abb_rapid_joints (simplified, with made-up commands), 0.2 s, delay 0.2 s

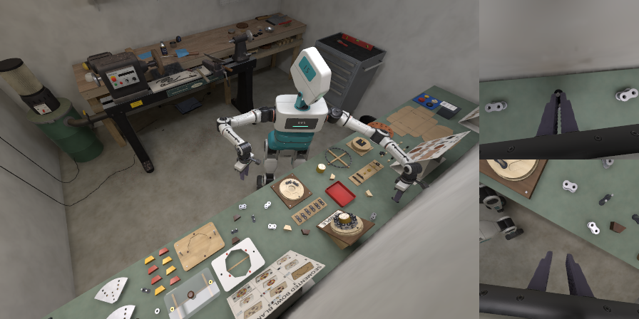R joints 105 61 -89 92 98 -104 -23, 469 -368 1029, 0 0 -100, 82 -58 0, 30. L joints 71 61 -55 62 65 -90 33, 553 583 934, 20 15 -97, 61 -79 0, 7. Torso joints 347. Base. Camera 1167 -365 2095, -61 -3 -79, -3 100 -1
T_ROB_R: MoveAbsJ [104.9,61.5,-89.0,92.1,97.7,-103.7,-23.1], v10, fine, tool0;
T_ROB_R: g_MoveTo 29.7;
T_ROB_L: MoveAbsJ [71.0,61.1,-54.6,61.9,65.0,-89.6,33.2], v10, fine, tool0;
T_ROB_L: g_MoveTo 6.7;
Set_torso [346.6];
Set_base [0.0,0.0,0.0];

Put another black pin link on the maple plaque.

T_ROB_R: MoveAbsJ [105.3,61.3,-88.8,91.8,97.9,-104.2,-23.2], v10, fine, tool0;
T_ROB_L: MoveAbsJ [73.4,65.3,-56.7,77.5,69.9,-95.1,39.2], v400, fine, tool0;
T_ROB_L: g_MoveTo 4.4;
Set_torso [342.4];
Set_base [-0.2,0.0,0.0];
